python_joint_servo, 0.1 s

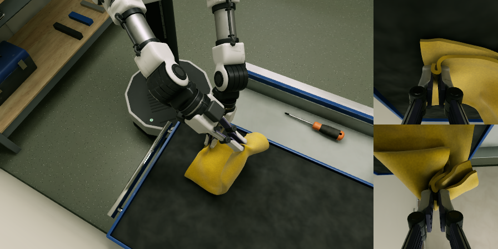R joints 116 -16 40 53 -37 -61, 837 47 1147, 55 56 -62, -71 71 0, 7. L joints 116 -17 60 34 -37 -55, 744 18 990, 29 -31 -91, 74 67 0, 5. Torso joints 700. Camera 1087 -117 1766, -47 9 -88, 28 96 -5
right.servo_j([2.017, -0.277, 0.701, 0.922, -0.637, -1.064])
right.gripper.move(0.007)
left.servo_j([2.029, -0.295, 1.048, 0.593, -0.654, -0.965])
left.gripper.move(0.005)
torso.move(0.700)

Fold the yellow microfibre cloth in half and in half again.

right.servo_j([2.017, -0.277, 0.702, 0.923, -0.637, -1.066])
left.servo_j([2.046, -0.297, 1.050, 0.590, -0.669, -0.956])
left.gripper.move(0.004)
